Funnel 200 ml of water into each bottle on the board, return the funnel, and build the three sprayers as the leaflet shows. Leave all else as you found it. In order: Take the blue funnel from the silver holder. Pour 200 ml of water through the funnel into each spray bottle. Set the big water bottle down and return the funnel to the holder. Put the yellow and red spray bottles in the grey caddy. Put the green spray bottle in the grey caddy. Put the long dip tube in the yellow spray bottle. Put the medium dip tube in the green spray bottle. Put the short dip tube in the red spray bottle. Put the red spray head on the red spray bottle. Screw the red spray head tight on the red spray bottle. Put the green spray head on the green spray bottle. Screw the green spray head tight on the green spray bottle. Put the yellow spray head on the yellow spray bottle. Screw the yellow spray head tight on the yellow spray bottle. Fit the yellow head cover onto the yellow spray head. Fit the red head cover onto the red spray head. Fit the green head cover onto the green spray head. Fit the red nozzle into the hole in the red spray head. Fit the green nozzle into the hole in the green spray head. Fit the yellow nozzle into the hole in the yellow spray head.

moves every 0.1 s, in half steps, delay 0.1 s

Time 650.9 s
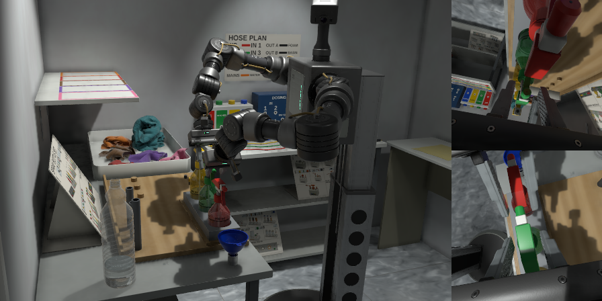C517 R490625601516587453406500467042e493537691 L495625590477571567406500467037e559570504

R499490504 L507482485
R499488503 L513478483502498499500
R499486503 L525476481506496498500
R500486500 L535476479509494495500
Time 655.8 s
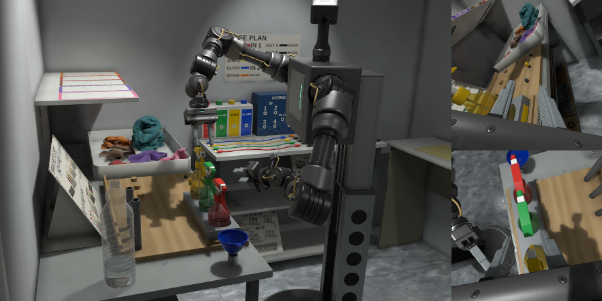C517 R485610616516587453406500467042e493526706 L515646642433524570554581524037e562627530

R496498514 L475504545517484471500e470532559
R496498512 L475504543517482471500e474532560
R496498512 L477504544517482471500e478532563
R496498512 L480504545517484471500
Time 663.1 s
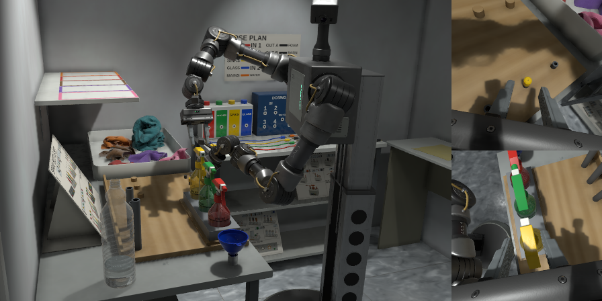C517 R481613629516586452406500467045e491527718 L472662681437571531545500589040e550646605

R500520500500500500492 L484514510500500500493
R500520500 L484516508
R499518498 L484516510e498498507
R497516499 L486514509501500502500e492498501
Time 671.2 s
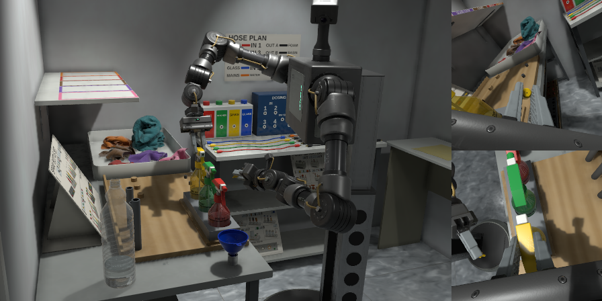C517 R481621629517587453406500467021e489532716 L515646644440518578560574530014e581633532

L517492464482512532500
L516492462482512532500
L516492461482512532500
L516492461482512532500
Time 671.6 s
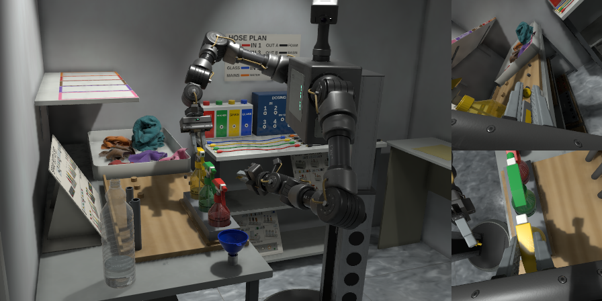C517 R481621629517587453406500467021e489532716 L519644636443515581541590512014e584623522

L516492461482512532500
L516494462481512530500
L515496465483512529500
L511496477490508519500
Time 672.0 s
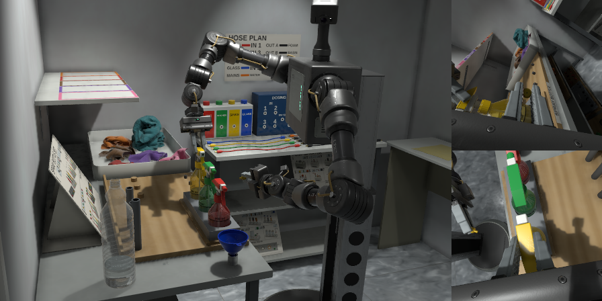C517 R481621629517587453406500467021e489532716 L522643628447514584521598497014e586614515

L505498490496504508500
hold
hold
hold
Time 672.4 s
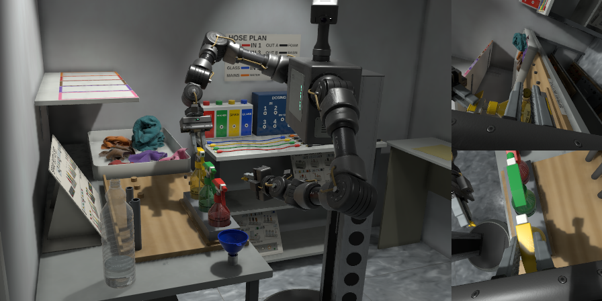C517 R481621629517587453406500467021e489532716 L523642626448514585515599493014e586612514

L506496487491504512500
L510492473485510524500
L509486465481514530500
L503482467481514530500
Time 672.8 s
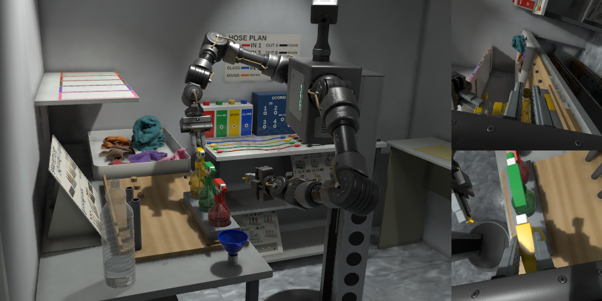C517 R481621629517587453406500467021e489532716 L524641622451514586504599486014e586609512

L500478470478514529500
L499476473478514529500
L499472473478516529500
L497472473478516527500
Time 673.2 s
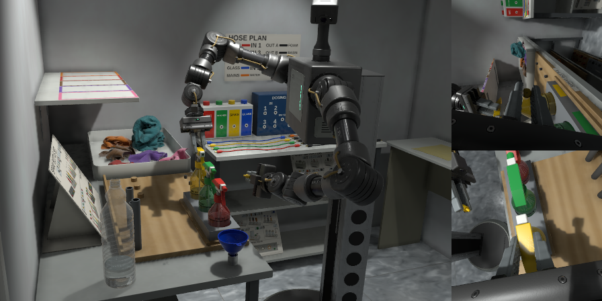C517 R481621629517587453406500467021e489532716 L525637616456518588482594472014e586599506

L495472474478516527500
L495472474478516527500
L496472476478516527500
L496472476478516527500
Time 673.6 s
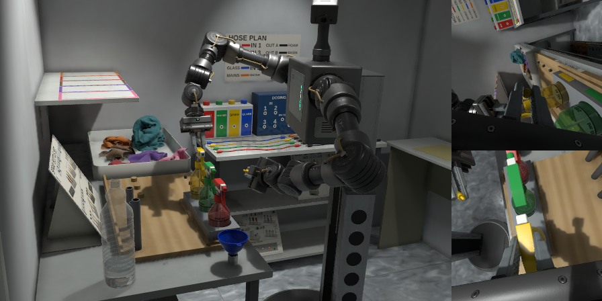C517 R481621629517587453406500467021e489532716 L524631611462524589461583461014e585589503

L496472476478516529500
L496472476480516528500
L495472474478516529500
L495474474478514527500
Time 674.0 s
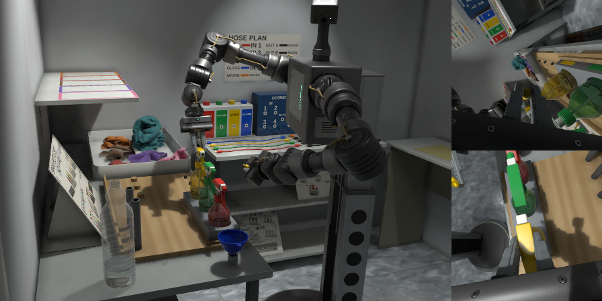C517 R481621629517587453406500467021e489532716 L523626606467531589441567455014e585580500

L493472473478514527500
L493472475478516527500
L488474477477516525500
L482478485477516525500
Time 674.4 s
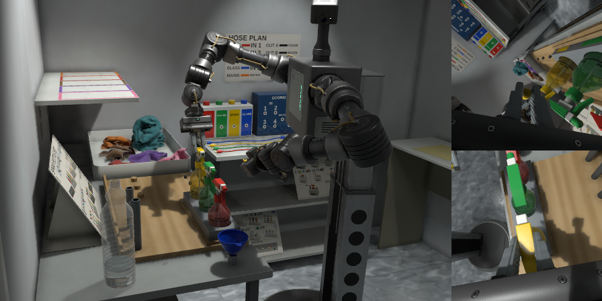C517 R481621629517587453406500467021e489532716 L522620600469539587425546453014e586571499

L471480495476516521500
L460482506475516519500
L446486515474514516500
L436488523471514514500
